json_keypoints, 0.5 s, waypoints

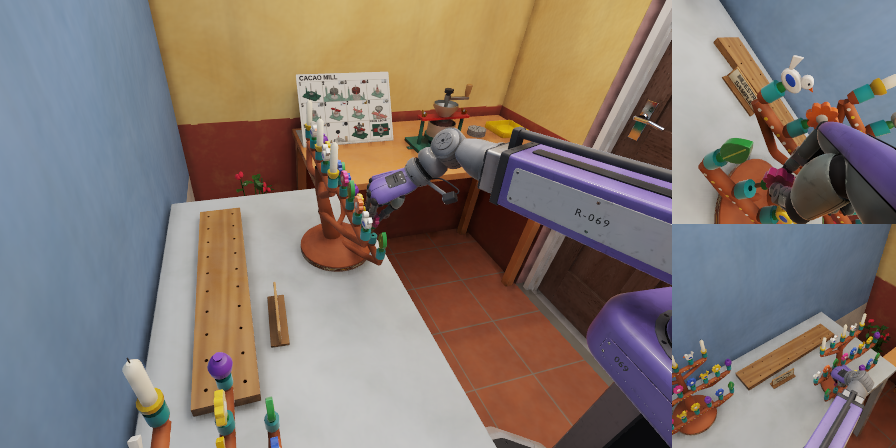R 363 -497 978, 8 -30 -95, 100 6 7, 0, tips 16 42 122, 16 61 122, 7 33 70, -8 29 64, -17 31 57. Base. Camera 606 158 1468, -17 -78 -60, -98 19 4
{"arm": {"points": [353.4, -460.4, 1092.3, 353.5, -497.4, 977.7, 373.4, -496.1, 979.1], "thumb": [15.8, 41.8, 121.6], "index": [15.8, 61.5, 122.1], "middle": [6.7, 32.7, 70.4], "ring": [-7.6, 28.7, 64.3], "little": [-16.7, 30.8, 56.6]}, "base": [0.0, 0.0, 0.000]}

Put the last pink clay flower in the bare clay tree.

{"arm": {"points": [347.6, -459.3, 1080.3, 347.3, -496.3, 965.7, 367.8, -495.0, 967.1], "thumb": [18.4, 58.1, 114.0], "index": [18.0, 48.7, 119.0], "middle": [6.7, 32.4, 69.6], "ring": [-7.8, 29.1, 63.0], "little": [-16.6, 30.6, 58.0]}, "base": [0.1, 0.1, 0.000]}
